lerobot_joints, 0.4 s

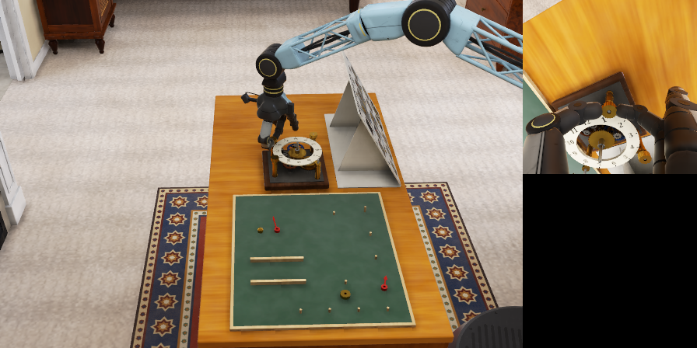R joints 15 67 3 55 -3 58 91, 916 -211 84, 0 0 -100, -22 -97 0, 18, tips 0 -23 157, 30 105 172, 0 19 159, -30 106 171. Torso joints 605. Camera 600 1388 1205, 17 -78 -61, -98 -21 -1
{"j1.pos": 15.0, "j2.pos": 67.0, "j3.pos": 2.9, "j4.pos": 55.1, "j5.pos": -3.1, "j6.pos": 58.5, "j7.pos": 90.6, "grip.pos": 12, "thumb_x.pos": 0.0, "thumb_y.pos": -23.1, "thumb_z.pos": 157.0, "index_x.pos": 30.3, "index_y.pos": 104.7, "index_z.pos": 172.4, "middle_x.pos": 0.0, "middle_y.pos": 18.6, "middle_z.pos": 159.1, "ring_x.pos": -30.3, "ring_y.pos": 105.9, "ring_z.pos": 170.9, "t1.pos": 604.8}

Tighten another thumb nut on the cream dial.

{"j1.pos": 14.1, "j2.pos": 67.0, "j3.pos": 0.9, "j4.pos": 54.9, "j5.pos": -0.9, "j6.pos": 58.5, "j7.pos": 98.8, "grip.pos": 2, "thumb_x.pos": 0.0, "thumb_y.pos": -10.8, "thumb_z.pos": 150.8, "index_x.pos": 30.3, "index_y.pos": 108.6, "index_z.pos": 169.4, "middle_x.pos": 0.0, "middle_y.pos": -0.7, "middle_z.pos": 148.9, "ring_x.pos": -30.3, "ring_y.pos": 95.4, "ring_z.pos": 176.2, "t1.pos": 604.7}
